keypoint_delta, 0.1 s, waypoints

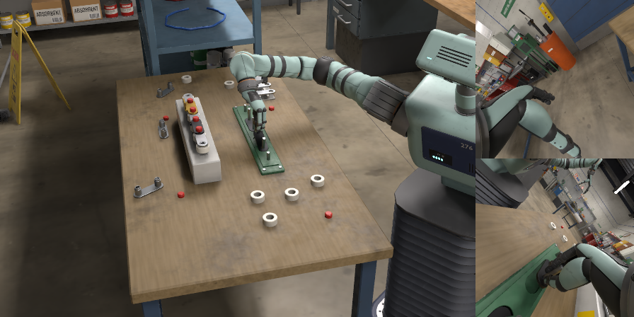R 25 876 1570, -5 99 -16, 38 -13 -92, 1, tips 13 31 105, 20 46 106, 5 44 106. L 485 668 879, 0 100 0, 68 0 73, 81, tips 13 10 103, 18 -89 104, 3 -90 105. Base. Camera 936, -2 53 85, 100 4 0

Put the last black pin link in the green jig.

R499521508502500496499501504t502507498i498493497m500498499 L501500499499500501499500501 B500500500
